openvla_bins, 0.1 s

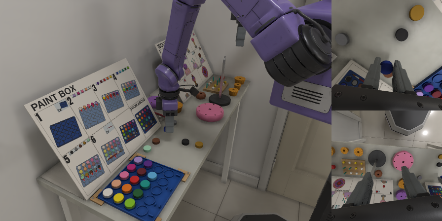R 292 -274 962, 0 87 50, -23 49 -84, 60. L 13 58 885, 0 86 51, 4 51 -86, 27. Base. Camera 1335, 0 -87 -50

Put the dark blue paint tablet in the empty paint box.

128 128 128 128 128 128 162 125 135 113 128 122 125 59 128 128 128
